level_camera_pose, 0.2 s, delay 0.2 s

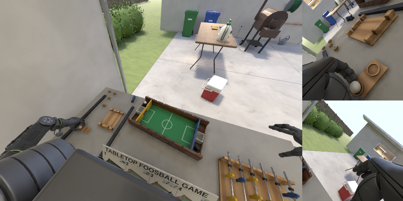R 479 385 140, 1 91 41, 3 -41 91, 81, tips 13 -10 103, 18 89 104, 3 89 105, -11 90 102, -24 88 86. L -504 660 335, 0 100 0, -53 0 -85, 35, tips 12 -16 104, 20 -63 106, 5 -63 105, -8 -34 55, -18 -33 50. Base. Camera 680, 0 75 67, 100 0 0
R620596285501591541503459591081t500500500i500500500m500500500r500500500l500500500 L374665334500600500447500415035t500500500i500500500m500500500r500500500l500500500 B500500500

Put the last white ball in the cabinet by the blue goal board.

L374665334500600500447500415024t500495500i500506500m500505500
